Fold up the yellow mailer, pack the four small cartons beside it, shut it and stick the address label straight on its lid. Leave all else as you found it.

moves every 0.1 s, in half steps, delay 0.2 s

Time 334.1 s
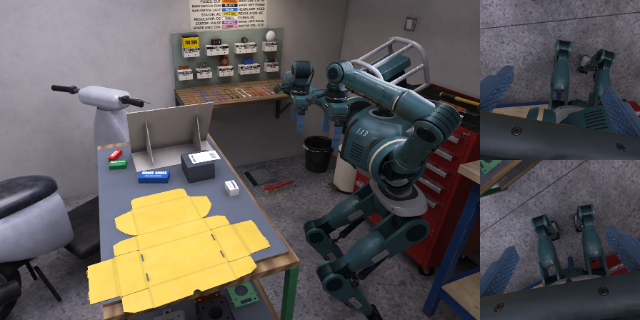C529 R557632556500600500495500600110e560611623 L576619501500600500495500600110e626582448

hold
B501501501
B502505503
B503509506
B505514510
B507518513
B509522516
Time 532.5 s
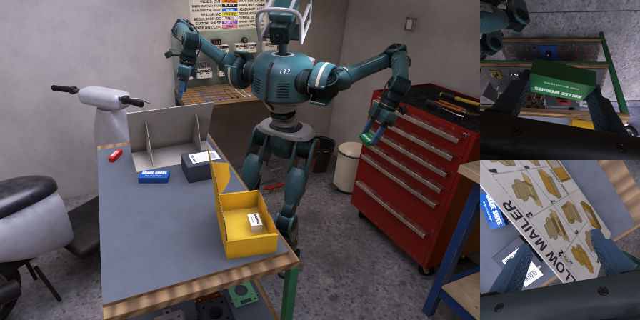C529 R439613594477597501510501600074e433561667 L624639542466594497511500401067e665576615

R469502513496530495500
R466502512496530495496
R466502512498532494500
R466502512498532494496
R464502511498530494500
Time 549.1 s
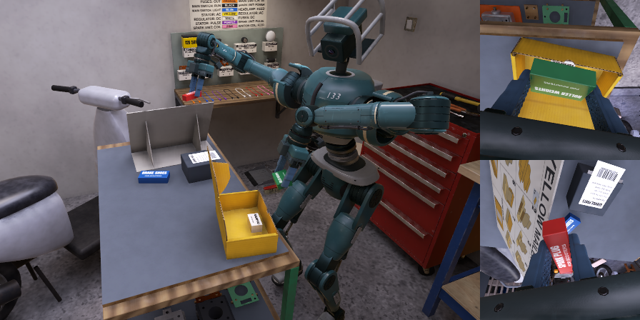C529 R456611581476593471576500436023e508594652 L534642471469595495515500401067e610572428

B512536479
B512535479
B512534479
B511533480
B510532481
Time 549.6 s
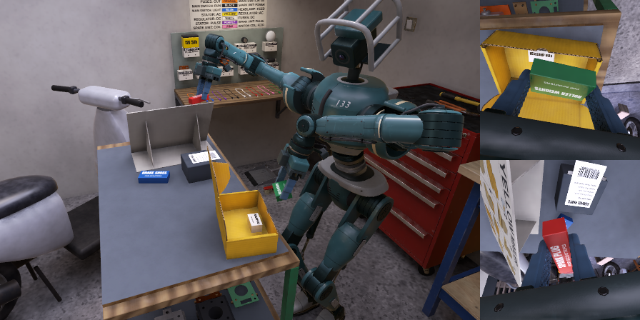C529 R464611573474593473571500429023e521594639 L532642456469595498507500400067e604572407

B510530482
B510528483
B509527484
B509526484
B508524485
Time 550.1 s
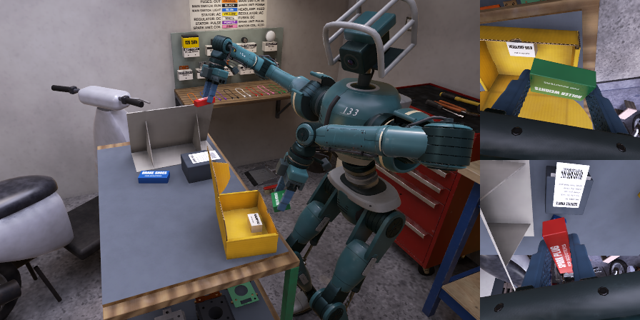C529 R470611565472593475566500424023e532594627 L530642444469595500500500400067e598572391

B507522487
B506520488
B506517489
B506515491
B505514492
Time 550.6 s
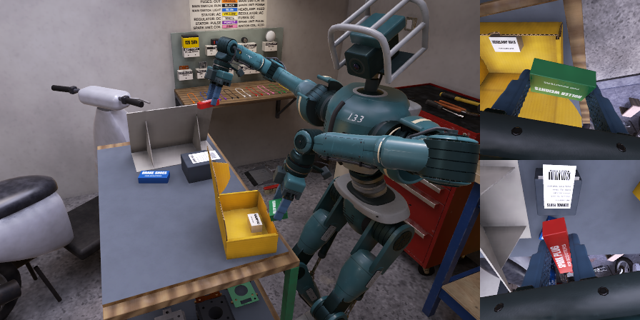C529 R474611559471593477561500421023e539594619 L528642435469595502495500400067e593572379

B503512493
B503509494
B502507496
B502505497
hold
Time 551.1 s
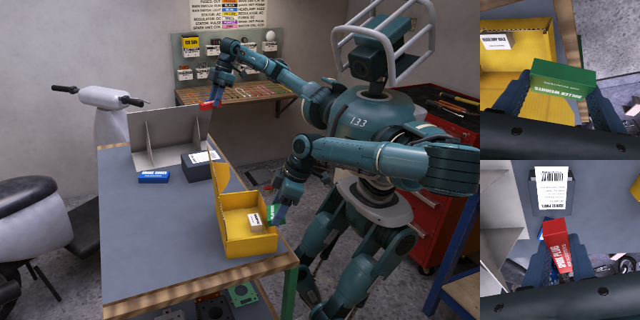C529 R476611556470593478559500419023e542594614 L526642430469595503492500400067e591572373

hold
hold
hold
hold
R506506494502502499500 L495500515499496504500
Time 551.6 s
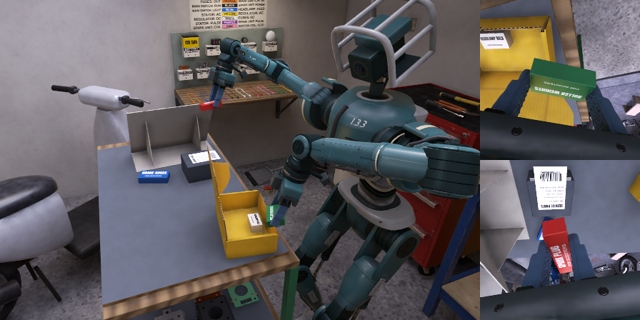C529 R476611556470593478559500419023e542594614 L526642430469595503492500400067e590572373

R512516487501504497500 L488502532499492509500
R517524481502504495500 L481508547500488511500
R519530476502504495500 L476512558501486515500
R520530472502506495500 L471514560500484517500
R524532472502506493500 L468518558500482517500e432486559
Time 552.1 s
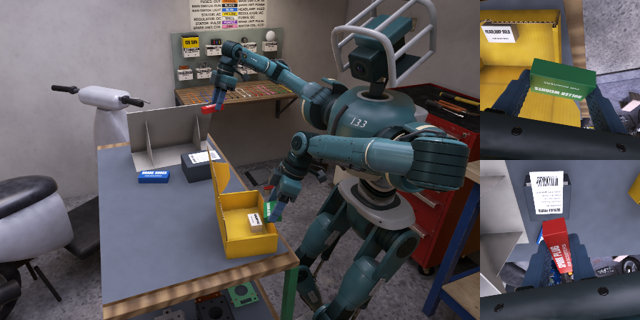C529 R479615552472594480557500418023e541594614 L523643438463593500499499400067e581569379

R524532472504506492500 L467522557500482519500
R522530473504506494500 L466526553499482520500
R522530473502506495500 L464528547499484515500
R520530474502506495500 L463530543500488513500
R520530474502506495500 L464534541e453522551
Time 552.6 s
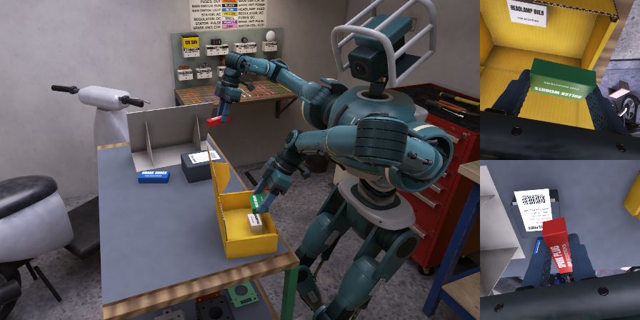C529 R486624545476596485552500414023e539593612 L513649453448585491515499401067e562569396

R522532473502506495500 L462538537501498502500
R524532472502506495500 L463544528
R522530473504506494500 L464552519
R522528473504506492500 L464556511
R524528472502506493500 L465558504e480540520
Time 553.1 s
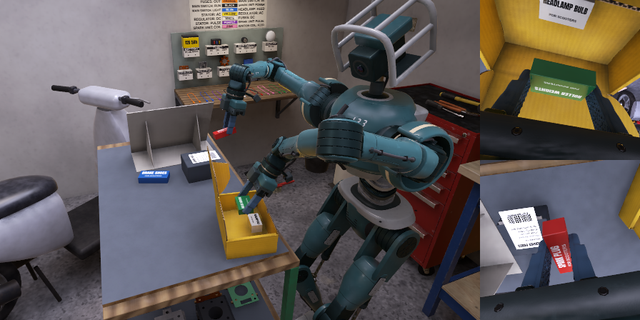C529 R492633537480597489546500411023e535590609 L503660463445583489520500402067e550578407

R525530474502508495500e483482483 L472560499
R523528475502506495500 L480560497
R518522479503504497500 L485548495
R512516485501504497500 L491532499
R506506494 L497516499
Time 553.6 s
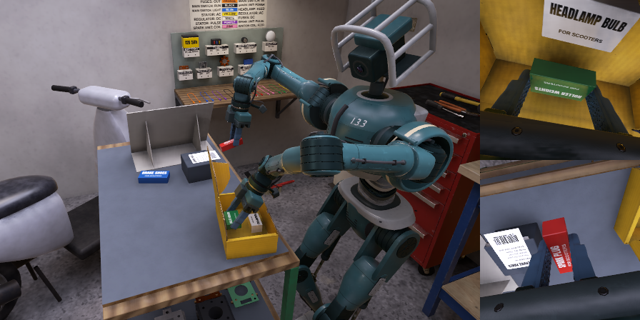C529 R498641530485599493541500409023e530585604 L495677463445583489520500402067e546589411

R502502499
hold
hold
L500500500500500500514
L500500500500500500513
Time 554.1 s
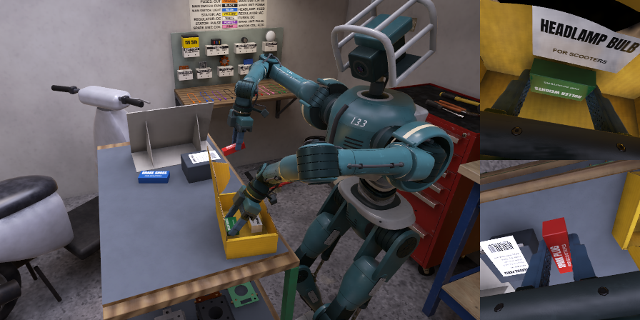C529 R499642529486599493540500408023e530585604 L494680463445583489520500402067e545591411

hold
hold
L501496502
L508480504
L517462507
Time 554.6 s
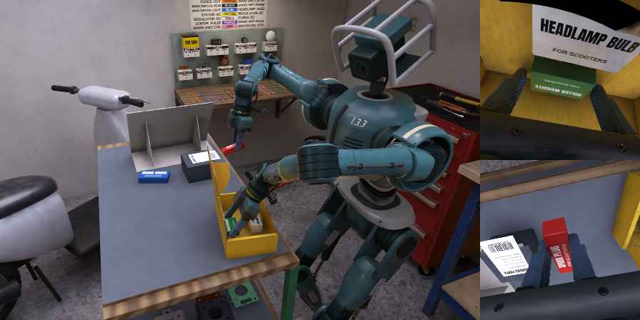C529 R499642529486599493540500408023e530585604 L494680463445583489520500402080e545591411

L526444508e513456495
L536430506
L544430497499500498500
L548436487501500496500
R500500500502500499500 L551446471502500493500e540452462
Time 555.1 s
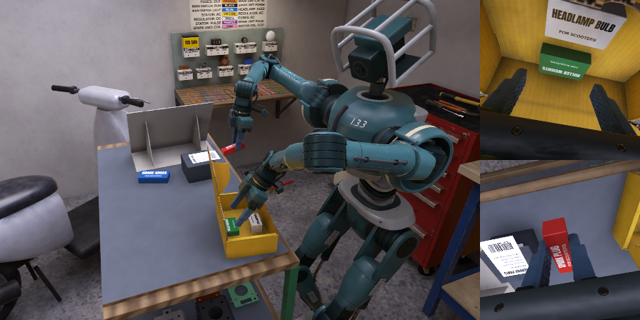C529 R499642529486599493540500408023e530586604 L501666464445583490519501402080e550579408

L550454456501498491500
L540466447507496489500
L528476449510494488500
L514488467507496491500
hold
